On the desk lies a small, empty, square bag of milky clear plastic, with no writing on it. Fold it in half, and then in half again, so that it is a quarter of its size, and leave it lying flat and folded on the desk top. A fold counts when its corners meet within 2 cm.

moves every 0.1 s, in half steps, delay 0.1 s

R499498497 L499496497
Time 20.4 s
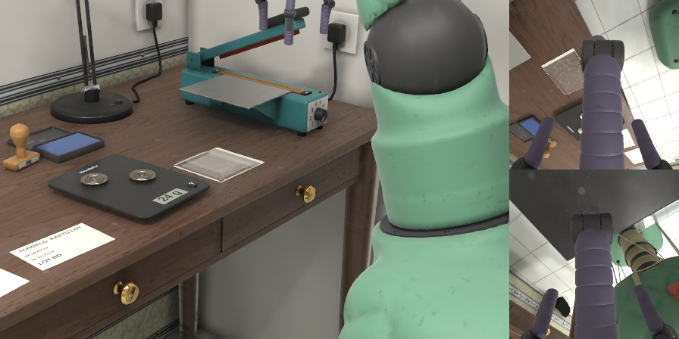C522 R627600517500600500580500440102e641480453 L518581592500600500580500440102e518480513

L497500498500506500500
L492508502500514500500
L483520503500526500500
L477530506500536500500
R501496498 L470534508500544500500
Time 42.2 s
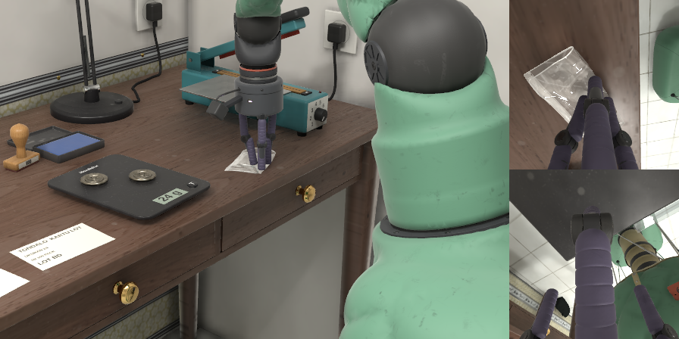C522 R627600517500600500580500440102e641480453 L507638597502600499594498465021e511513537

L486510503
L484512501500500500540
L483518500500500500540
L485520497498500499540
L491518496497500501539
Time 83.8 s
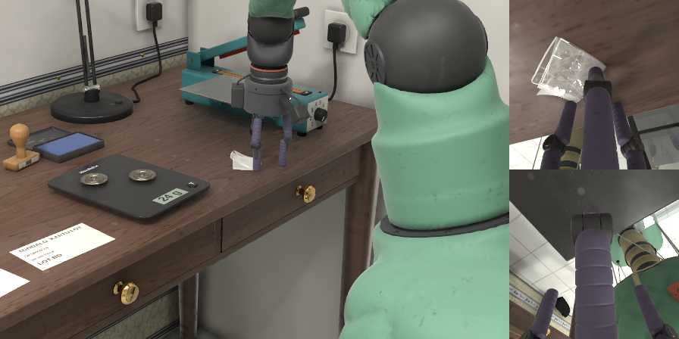C522 R627600517500600500580500440102e641480454 L509638599500600500548500588047e513514537

hold
hold
L501504496498500499496
hold
L502502494
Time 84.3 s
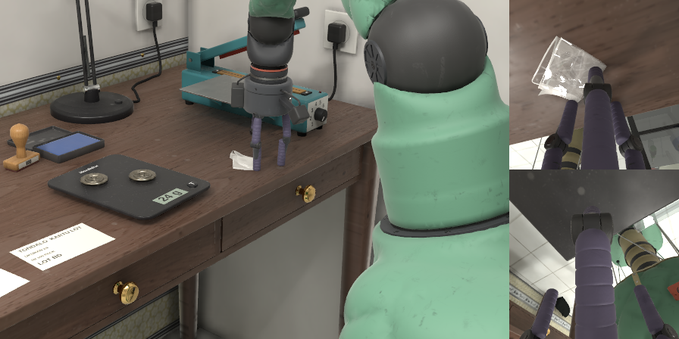C522 R627600517500600500580500440102e641480454 L509638599499600501548500588044e513514537

L502494494
L502480494
L501464496
L499440497
L499418497501500498503
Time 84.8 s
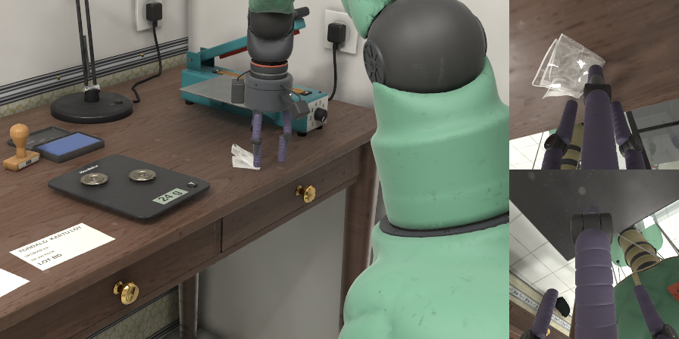C522 R627600517500600500580500440102e641480453 L509635598500600500548500588044e513513536

L501420496
L501446496
hold
L501494498
hold
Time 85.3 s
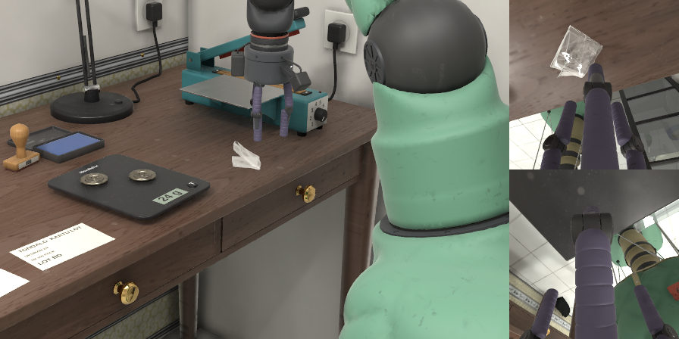C522 R627600517500600500580500440102e641480453 L509624598500600500548500588047e514505532

hold
hold
hold
L499496497500546500476
L499496497500592500500
L499496497500628500500
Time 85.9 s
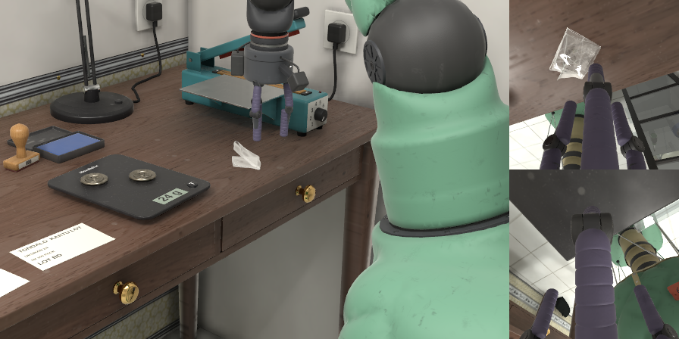C522 R627600517500600500580500440102e641480453 L509624598500600500558500581047e514505532

L498498496500632500500
L486506500500606500500
L471514504500576500500
L458522508502550501500
L454524507502538501500
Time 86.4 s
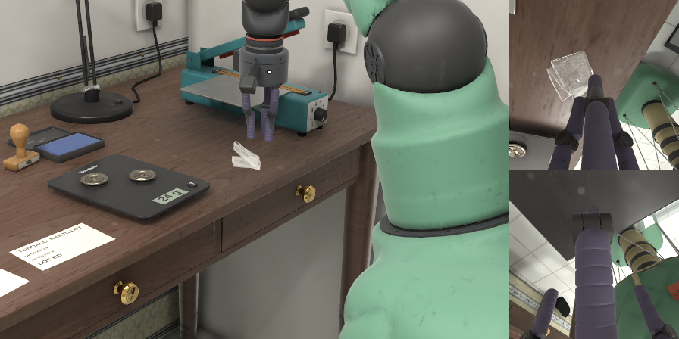C522 R627600517500600500580500440102e641480453 L505626599500600500599500514023e512507533

L463530504502526501500
L476536500
L487538498
L491536496
L492528497
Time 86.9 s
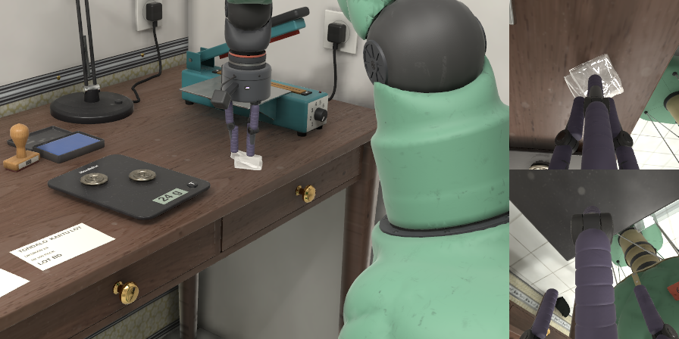C522 R627600517500600500580500440102e641480453 L499634600500600500600500502023e509514536

L495524497
L497516498
L499514497
hold
hold
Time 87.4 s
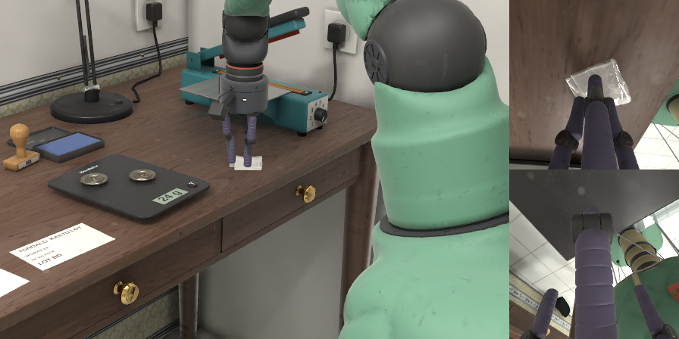C522 R627600517500600500580500440102e641480453 L499638600500600500600500502023e509516537

L499498497
L501490496
L502472497
L504452498
L504426498
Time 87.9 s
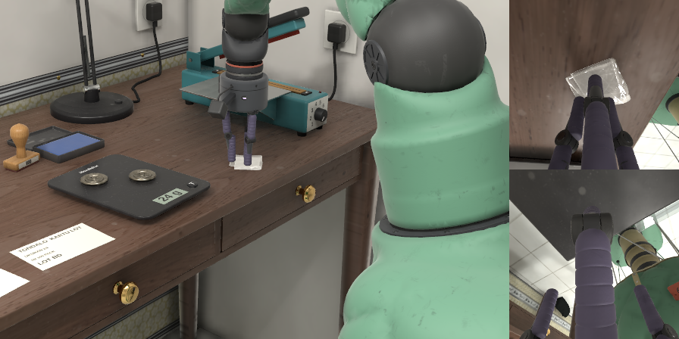C522 R627600517500600500580500440102e641480453 L499635600500600500600500503023e509514536

L505414496
L504432498
L504462498
hold
hold
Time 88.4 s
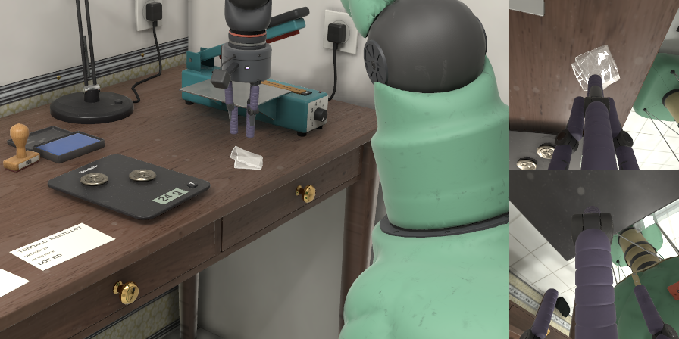C522 R627600517500600500580500440102e641480453 L499624600500600500600500503023e510507532

hold
hold
L501472496500500500518
L503444495500500500540
L514410488500500500540
L526392477500500500540
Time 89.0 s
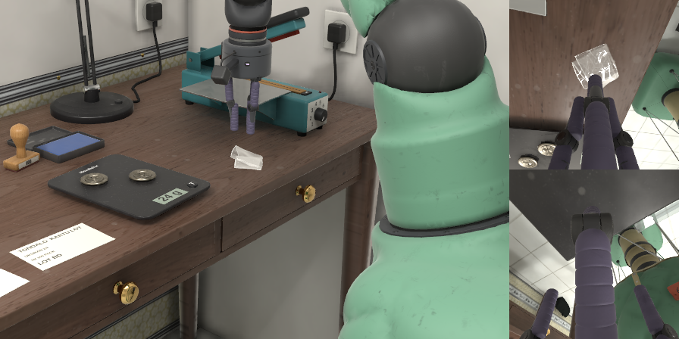C522 R627600517500600500580500440102e641480453 L500619600500600500600500503029e511502530

L547392460500500500540
L563400449500500500540
L564420447498500499528
L554440454
L535464471
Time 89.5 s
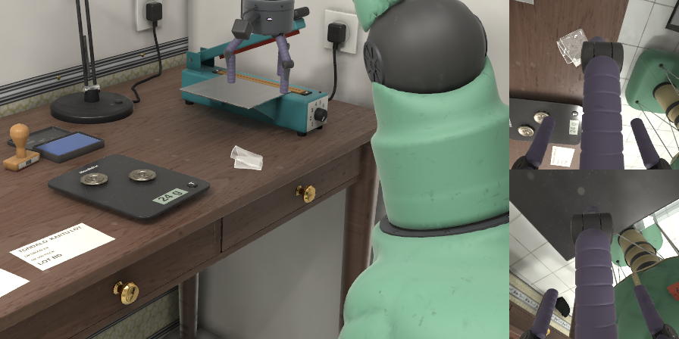C522 R627600517500600500580500440102e641480453 L510599592500600501600500503102e516487518

hold
hold
hold
hold
hold
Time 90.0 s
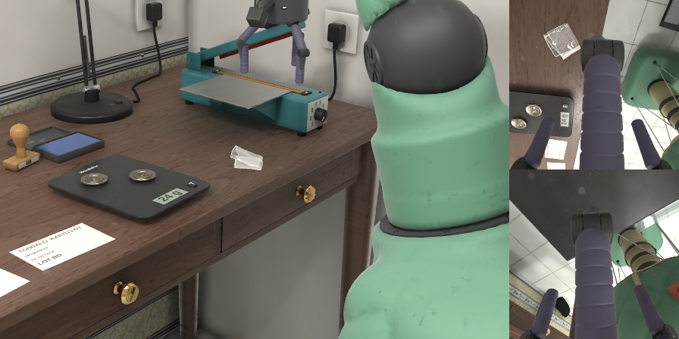C522 R627600517500600500580500440102e641480454 L513596589500600500600500503102e516485517

hold
hold
hold
hold
hold
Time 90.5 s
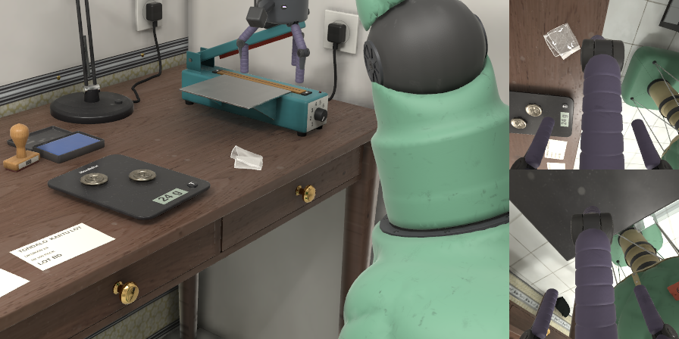C522 R627600517500600500580500440102e641480453 L513596589500600500600500503102e516485517

hold
hold
hold
hold
hold
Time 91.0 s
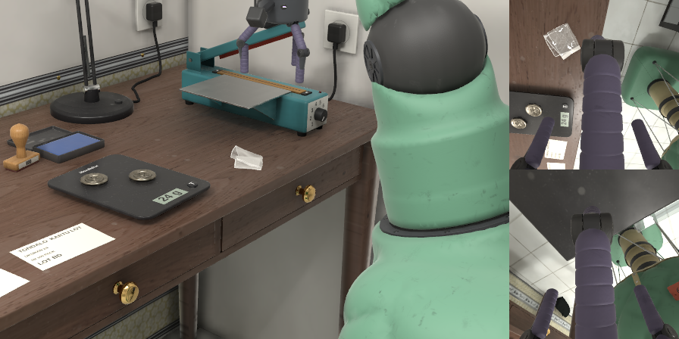C522 R627600517500600500580500440102e641480453 L513596589500600500600500503102e516485517

done
